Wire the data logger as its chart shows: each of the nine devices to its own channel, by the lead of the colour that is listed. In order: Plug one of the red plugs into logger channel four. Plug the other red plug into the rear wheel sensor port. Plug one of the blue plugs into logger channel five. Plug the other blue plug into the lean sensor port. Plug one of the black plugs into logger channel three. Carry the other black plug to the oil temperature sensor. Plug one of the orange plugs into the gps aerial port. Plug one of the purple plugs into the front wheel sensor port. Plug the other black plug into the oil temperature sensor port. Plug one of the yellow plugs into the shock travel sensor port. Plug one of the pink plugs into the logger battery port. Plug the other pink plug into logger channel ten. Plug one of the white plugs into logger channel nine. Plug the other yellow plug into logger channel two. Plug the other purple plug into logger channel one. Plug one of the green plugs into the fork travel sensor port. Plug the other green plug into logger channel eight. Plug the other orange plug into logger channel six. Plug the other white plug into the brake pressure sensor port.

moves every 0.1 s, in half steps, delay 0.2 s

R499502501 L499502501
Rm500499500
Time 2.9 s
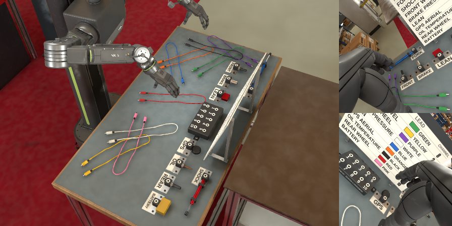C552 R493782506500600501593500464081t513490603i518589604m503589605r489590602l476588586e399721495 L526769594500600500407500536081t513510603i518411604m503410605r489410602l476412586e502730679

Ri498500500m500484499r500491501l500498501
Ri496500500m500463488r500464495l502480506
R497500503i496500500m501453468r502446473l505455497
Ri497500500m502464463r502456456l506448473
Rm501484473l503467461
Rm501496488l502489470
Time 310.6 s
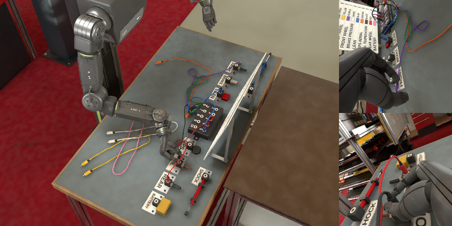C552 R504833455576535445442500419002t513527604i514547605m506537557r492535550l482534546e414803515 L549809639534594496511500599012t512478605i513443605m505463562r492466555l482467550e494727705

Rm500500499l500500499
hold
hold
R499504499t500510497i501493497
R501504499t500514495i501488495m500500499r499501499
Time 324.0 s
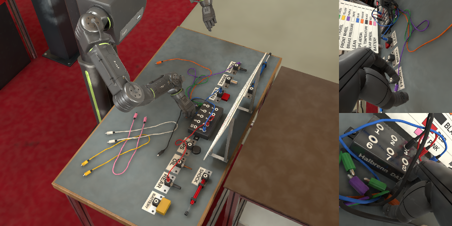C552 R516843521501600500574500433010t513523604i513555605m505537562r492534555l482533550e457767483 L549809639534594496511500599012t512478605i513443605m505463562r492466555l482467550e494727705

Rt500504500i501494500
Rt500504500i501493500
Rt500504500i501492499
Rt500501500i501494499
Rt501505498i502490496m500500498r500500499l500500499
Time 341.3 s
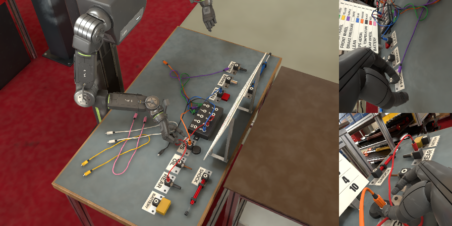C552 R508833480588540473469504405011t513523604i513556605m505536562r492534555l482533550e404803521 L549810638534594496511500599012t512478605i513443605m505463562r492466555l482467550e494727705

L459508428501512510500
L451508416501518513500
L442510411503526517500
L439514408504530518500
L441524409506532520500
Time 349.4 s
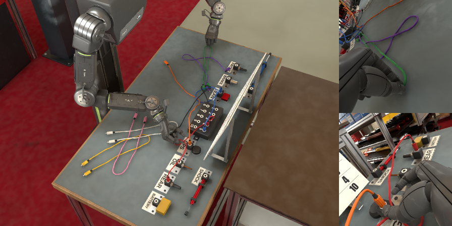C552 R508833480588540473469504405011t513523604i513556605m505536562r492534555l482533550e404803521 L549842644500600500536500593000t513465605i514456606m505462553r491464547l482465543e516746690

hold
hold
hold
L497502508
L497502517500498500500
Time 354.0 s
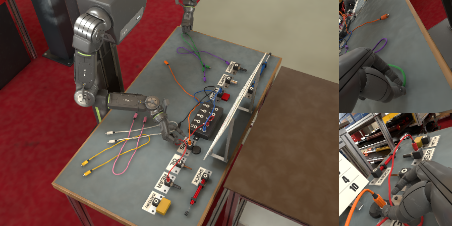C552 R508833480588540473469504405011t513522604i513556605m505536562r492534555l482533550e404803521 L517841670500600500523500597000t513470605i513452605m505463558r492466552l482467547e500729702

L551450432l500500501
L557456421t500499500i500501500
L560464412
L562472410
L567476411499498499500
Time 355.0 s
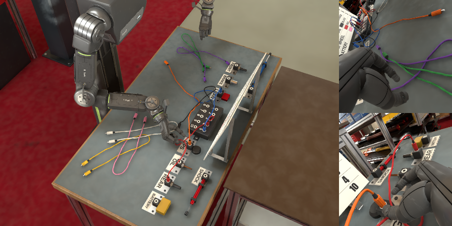C552 R508833480588540473469504405011t513522604i513556605m505536562r492534555l482533550e404803521 L542825637499600501516499599011t513477604i513444606m506464562r492466555l482467550e508734698

L526498460499454499500
L521500465499454499500
L518500468500454500500
L518500470500454500500
L518500473499454499500
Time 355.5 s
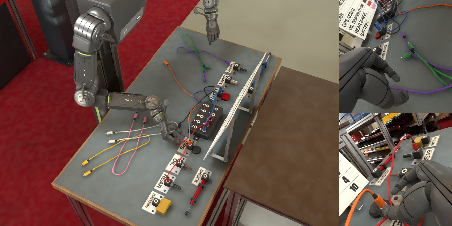C552 R508833480588540473469504405011t513522604i513556605m505536562r492534555l482533550e404803521 L549824628500600500483499599011t513477604i513444606m506464562r492466555l482467550e510737696

L517500475499454499500
L517502477499454499500
L517502477500454500500
L516502479501454499500
L516502479500454497500
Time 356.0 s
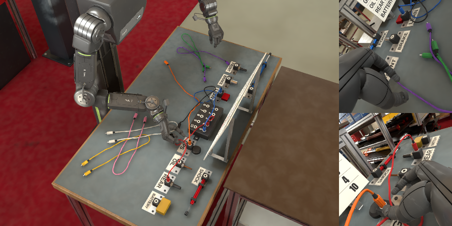C552 R508833480588540473469504405011t513523604i513556605m505536562r492534555l482533550e404803521 L553824622499600500451499587011t513477604i513444606m506464562r492466555l482467550e511739695

L516502479500452497500
L517504480499452499500
L516504482499452499500e517520483
L517504483499454499500
L517504483500454497500
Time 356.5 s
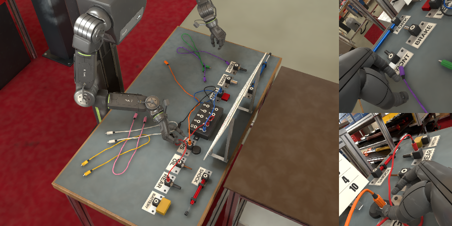C552 R508833480588540473469504405011t513523604i513556605m505536562r492534555l482533550e404803521 L557825619499600500426499567011t513477604i513444606m506464562r492466555l482467550e513743693

L514506483501454499500
L511506483501454499500
L511508483500454500500
L514508483500454500500
L514508483500454500500
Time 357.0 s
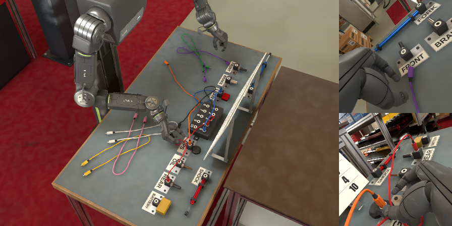C552 R508833480588540473469504405011t513523604i513556605m505536562r492534555l482533550e404803521 L561826615500600500407500538011t513477604i513444606m506464562r492466555l482467550e517749688

L513510484501456499500
L513508484501456499500
L513510487501456499500
L514510489500454500500
L514512486500454500500e521526456
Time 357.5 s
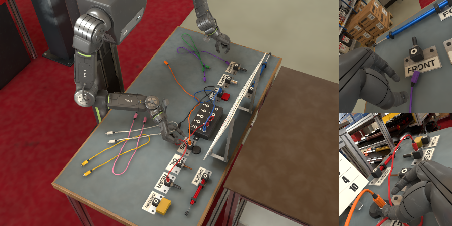C552 R508833480588540473469504405011t513522604i513556605m505536562r492534555l482533550e404803521 L564828612500600500400500501011t513477604i513444606m506464562r492466555l482467550e521759679

L514516486500454500500e544494445
L516518487501456499500e565456435
L520518494501460499500e565444435
L521518499501464499500e551454444
L518518501501474499500
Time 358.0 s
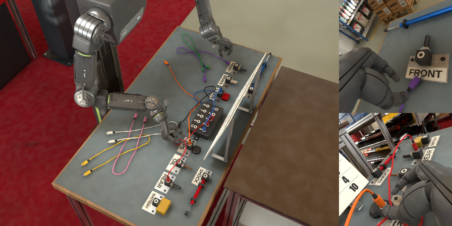C552 R508833480588540473469504405011t513522604i513556605m505536562r492534555l482533550e404803521 L567831609500600499406499467011t513477604i513444606m506464562r492466555l482467550e531757667

L516516501501482501500e518488470
hold
L503506500500496500500
hold
hold
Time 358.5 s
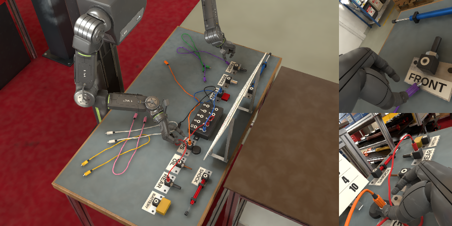C552 R508833480588540473469504405011t513522604i513556605m505536562r492534555l482533550e404803521 L571834609499600500412499452011t513477604i513444606m506464562r492466555l482467550e535754661

hold
hold
hold
L497500497
hold
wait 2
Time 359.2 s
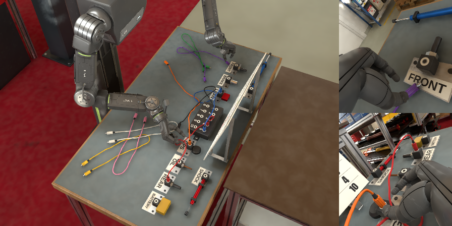C552 R508833480588540473469504405011t513522604i513556605m505536562r492534555l482533550e404803521 L571834609500600500412500452011t513477604i513444606m506464562r492466555l482467550e535754661

L499506501i500502500
L499512501i500501500e504494493
L497520503
L497524503e507494487
L499528504
L500528503
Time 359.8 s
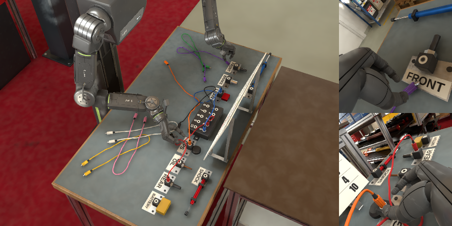C552 R508833480588540473469504405011t513523604i513556605m505536562r492534555l482533550e404803521 L571836609500600500412500452010t513477604i513445606m506464562r492466555l482467550e535754660

L499526501
L497522500
L497516500
L497512500
hold
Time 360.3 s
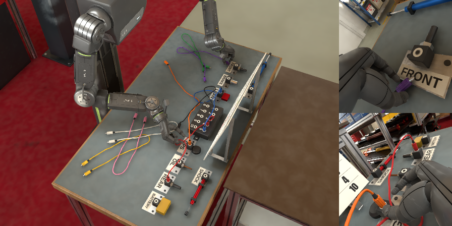C552 R508833480588540473469504405011t513522604i513556605m505536562r492534555l482533550e404803521 L571842609500600500412500452010t513477604i513445605m506464562r492466555l482467550e536756658

hold
Lt500496500i501505500
hold
Lt500496500i501505500
Lt500496500i501507500
Lt500496500
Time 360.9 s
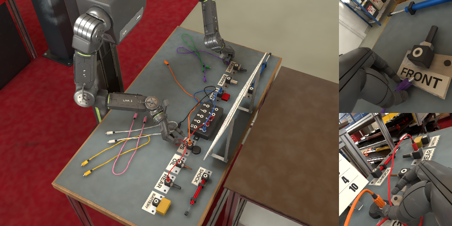C552 R507833480588540473469504405011t513523604i513556605m505536562r492534555l482533550e404803521 L571842609501600500412501452007t513474604i513446606m506464562r492466555l482467550e536756658

Lt500496500i501508499
L494512500500500503500t499496500i501510499
Lt500498499i501508498
Lt501495498i502512496m500500498r500500498l500500498
Lt501495498m500500497
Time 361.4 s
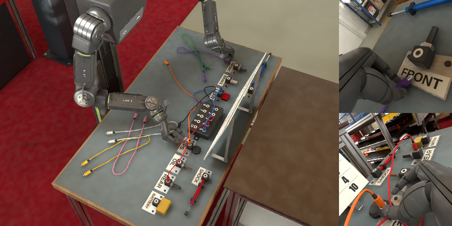C552 R507833480588540473469504405011t513522604i513556605m505536562r492534555l482533550e404803521 L571842609501600500412501452002t513470605i513448607m506464562r492466555l482467550e536756658

Lt501493498i502512496r500500497
Li502509498m500500497l500500498
Lm500500497r500500498
Li501509498r500500498l500500498
hold
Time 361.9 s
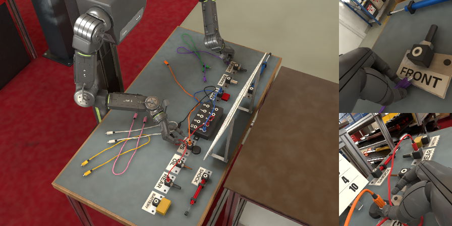C552 R507833480588540473469504405011t513522604i513556605m505536562r492534555l482533550e404803521 L571842609500600500412500452002t513471605i513450606m506463558r492466552l482467548e536756657

hold
L496506501492500497500m500499499r500499499l500499499
L494506503483500491500
L493506504475500486500
L493506507469500483500
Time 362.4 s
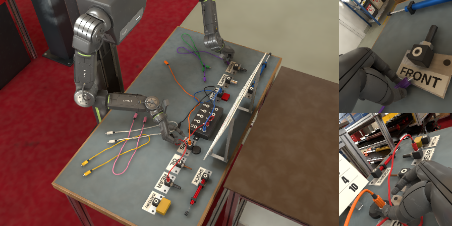C552 R508833480588540473469504405011t513522604i513556605m505536562r492534555l482533550e404803521 L571842609502600496412500452002t513471605i513450607m506463556r492465550l482466546e535756659

L493506507465500482500
L493504507463500480500
L494504506462500479500
L494506506463500480500e479502535
L496506504468500482500
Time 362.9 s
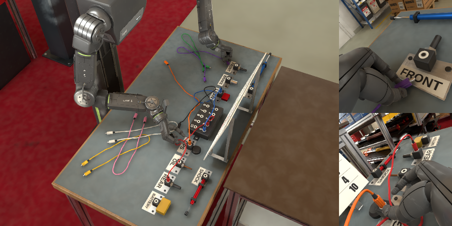C552 R508833480588540473469504405011t513523604i513556605m505536562r492534555l482533550e404803521 L570842610516595472413500452002t513471605i513451607m506462556r492465550l482466545e530757668

L494504503472500486500
L496504501
hold
L497502500497500497500
hold
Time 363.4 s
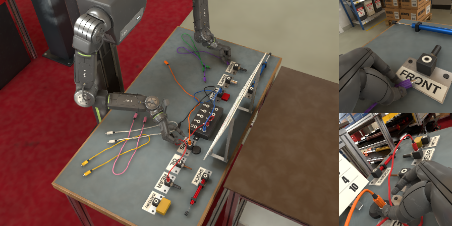C552 R508833480588540473469504405011t513522604i513556605m505536562r492534555l482533550e404803521 L570843610524586456413500451000t513469604i513453606m506462556r492465550l482466545e527758672

hold
hold
L497492500500502500500
L496482501500504500500
L493468501500512500500
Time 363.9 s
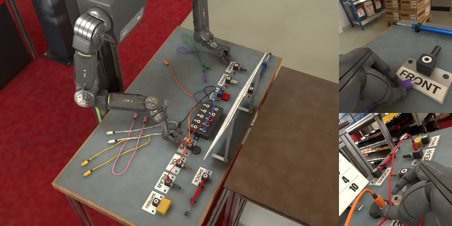C552 R508833480588540473469504405011t513522604i513556605m505536562r492534555l482533550e404803521 L570842610525586455412500452000t513469604i513453606m506462556r492465550l482466545e527758673

L492458500500522500500
L496454499500532500500
L499458496503540500500
L501464493507544501500
L503470492511544503500
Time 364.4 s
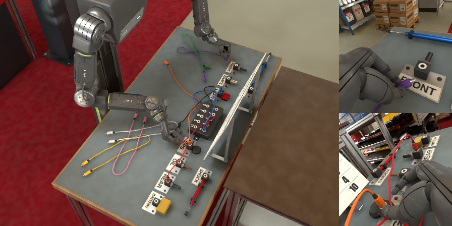C552 R508833480588540473469504405011t513522604i513556605m505536562r492534555l482533550e404803521 L569834610517586452405500468000t513469604i513453606m506462556r492465550l482466545e525751679

L503474492516544504500
L503478492520542503500
L503480492521542501500
L504482490523542500500
L504484490523540497500t502494498i501506498r500500499
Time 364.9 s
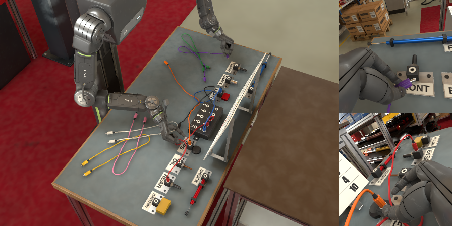C552 R508833480588540473469504405011t513522604i513556605m505536562r492534555l482533550e404803521 L570829608501591459400500497000t513469604i513453606m506462556r492465550l482466545e524746682

L506488489525540494500
L504490490527538493500
L503492489527538493500e520474480
L500492489528538492500
L500492489528536489500
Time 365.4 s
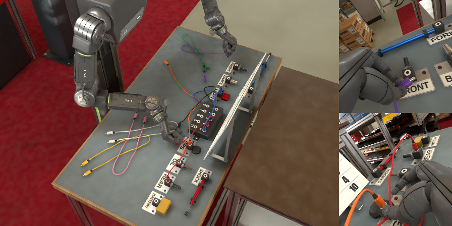C552 R508833480588540473469504405011t513523604i513556605m505536562r492534555l482533550e404803521 L571826607494597478404501527000t514469604i513453606m506462556r492465549l482466545e527742680

L499494487527536487500
L499494487527536487500
L499494487527536484500
L500496489527534482500
L500496489525534480500e509500489
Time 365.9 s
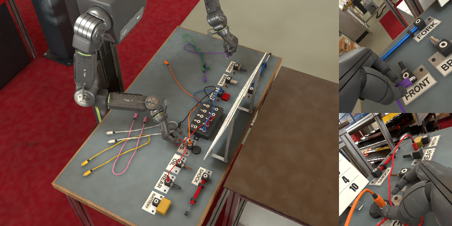C552 R508833480588540473469504405011t513523604i513556605m505536562r492534555l482533550e404802522 L572824604501600501416500555000t514469604i513453606m506462556r492465549l482466545e531737675

L501496490524534479500
L501496490523532477500
L501496490524532476500
L500498489523532475500t499494498
L500500489521532473500
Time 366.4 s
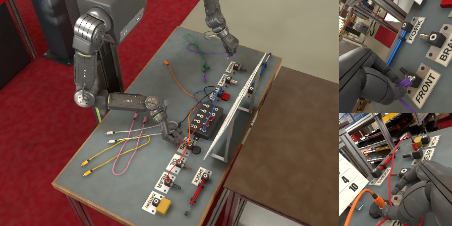C552 R508833480588540473469504405011t513523604i513556605m505536562r492534555l482533550e403803521 L573822602520597517433500574000t515469604i513453606m506462556r492465549l482466545e533738672

L500502492520532472500
L499502493520530469500e499516499
L500504492518530468500
L501504493517528466500
L503504492516528465500
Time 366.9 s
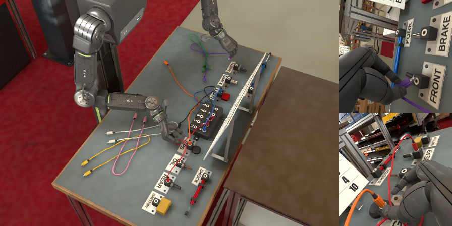C552 R508833480588540473469504405011t513522604i513556605m505536562r492534555l482533550e403803521 L574822600545586524452500588000t514469604i513453606m506462556r492465549l482466545e534740670

L501504493514526463500i502508497
L501508493513524462500
L504510493513520462500
L506514494513516459500
L507518493511512458500
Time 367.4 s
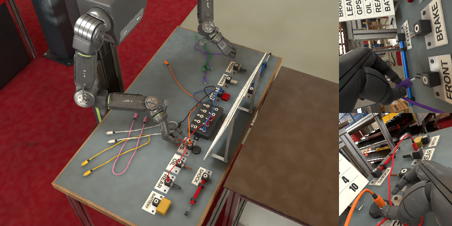C552 R508833480588540473469504405011t513523604i513556605m505536562r492534555l482533550e403803521 L576822599571567522470501595000t513470604i515454606m506462556r492465549l482466545e534745669

L508524494510508459500
L510528496509504466500
L510528499507500476500
L507526501504500484500e504518476
L504518501
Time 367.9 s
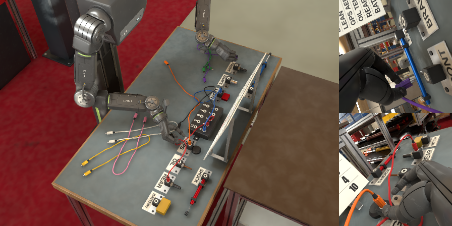C552 R508833480588540473469504405011t513522604i513556605m505536562r492534555l482533550e404803521 L578826598587545521476501597000t513470604i515454606m506462556r492465549l482466545e534752664

hold
hold
hold
L501504499
L507506496
L508508494
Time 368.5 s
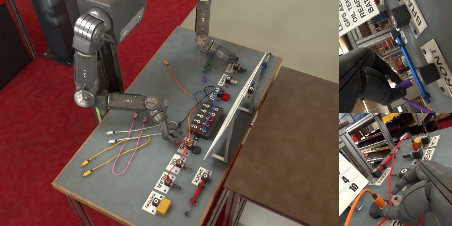C552 R508833480588540473469504405011t513522604i513556605m505536562r492534555l482533550e404803521 L580828598589541522476500597000t513470604i515454606m506462556r492465549l482466545e535754661

L507510496
L506510497
L504510499
L501510499
L499510499
